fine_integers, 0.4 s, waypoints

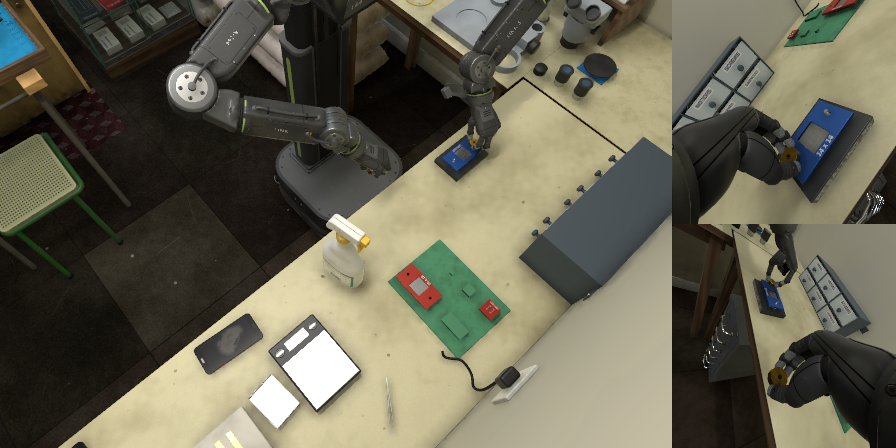R 379 -232 909, 0 0 -100, 71 71 0, 18, tips 13 23 105, 19 55 105, 5 53 105, -9 36 47, -18 35 43. L 481 47 871, 0 1 -100, -95 30 0, 17, tips 13 -22 104, 20 -51 105, 5 -53 105, -9 -34 51, -17 -33 46. Base. Camera 783 -713 1903, -32 29 -90, 67 75 0
37869,-23159,90878,-12023,-28989,7,1809,1324,2317,10464,1931,5473,10484,519,5300,10517,-889,3583,4716,-1844,3507,4316,48135,4682,87089,-18522,25325,126,1723,1343,-2237,10435,2016,-5139,10534,526,-5301,10544,-861,-3402,5144,-1742,-3259,4639,0,0,0

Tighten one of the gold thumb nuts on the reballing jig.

37872,-23232,90867,-12026,-28986,17,277,1371,3524,10163,1814,4734,10283,563,4914,10368,-907,3609,4708,-1788,3426,4373,48042,4698,87041,-9276,30043,97,261,1439,-4026,9846,1861,-4262,10251,450,-4412,10129,-858,-3449,4894,-1730,-3255,4525,3,49,1
